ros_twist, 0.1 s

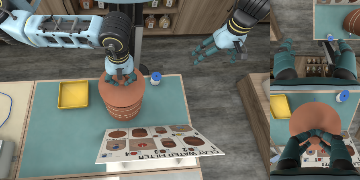R 424 -35 319, 0 1 -100, 0 100 1, 0, tips 19 -4 128, 19 6 129, -19 17 130, -19 -17 130. L 375 293 358, 0 0 -100, 0 -100 0, 112, tips 19 66 131, 19 -66 131, -19 -66 131, -19 66 131. Base. Camera 686 -19 818, -40 5 -92, 7 100 3

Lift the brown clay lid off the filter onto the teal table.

right_twist: {linear: {x: 0.003, y: -0.038, z: 0.004}, angular: {x: 0.00, y: 0.00, z: 0.00}}
right_gripper: {position: 0.000}
right_thumb: {thumb_x: 0.000, thumb_y: 0.000, thumb_z: 0.000}
right_index: {index_x: 0.000, index_y: 0.000, index_z: 0.000}
right_middle: {middle_x: 0.000, middle_y: 0.000, middle_z: 0.000}
right_ring: {ring_x: 0.000, ring_y: 0.000, ring_z: 0.000}
left_twist: {linear: {x: 0.000, y: 0.000, z: 0.000}, angular: {x: 0.00, y: 0.00, z: 0.00}}
left_gripper: {position: 0.112}
left_thumb: {thumb_x: 0.000, thumb_y: 0.000, thumb_z: 0.000}
left_index: {index_x: 0.000, index_y: 0.000, index_z: 0.000}
left_middle: {middle_x: 0.000, middle_y: 0.000, middle_z: 0.000}
left_ring: {ring_x: 0.000, ring_y: 0.000, ring_z: 0.000}
cmd_vel: {linear: {x: 0.000, y: 0.000}, angular: {z: 0.00}}
